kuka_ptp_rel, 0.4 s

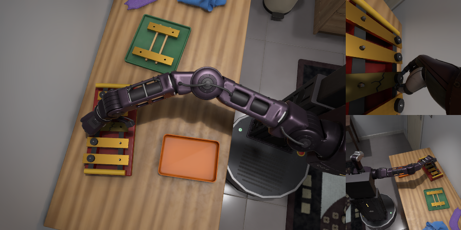R joints 35 104 -56 50 112 -40 -33, 259 -780 85, -16 -34 -93, 90 -43 0, 17, tips 13 19 105, 13 59 105, 6 37 54, -8 34 48, -18 35 44. Torso joints 481. Base. Camera 315 -458 892, -23 -10 -97, -37 93 -1

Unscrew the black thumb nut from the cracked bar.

PTP_REL {A1 -12.92, A2 -1.84, A3 13.70, A4 -4.46, A5 -13.00, A6 -8.78, A7 52.96}
GRIP(17.3)
SET_middle({middle_x 0.0, middle_y -0.1, middle_z 6.4})
SET_ring({ring_x -0.8, ring_y -0.1, ring_z 4.3})
SET_little({little_x 0.3, little_y -2.5, little_z 4.6})
